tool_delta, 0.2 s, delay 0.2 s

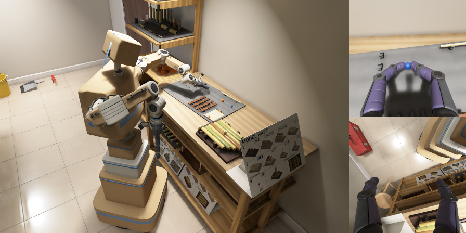R -81 824 852, -2 100 -7, -10 7 99, 126, tips 0 -74 146, 0 74 147. L 266 970 1685, 70 56 44, 53 0 -85, 9, tips 0 13 146, 0 -13 146. Base. Camera 1010, 0 60 80, 100 -1 0

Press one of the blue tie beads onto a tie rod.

R500500500500500500500t500500500i500500500 L551501466500500500491t500493496i500511495 B500500500
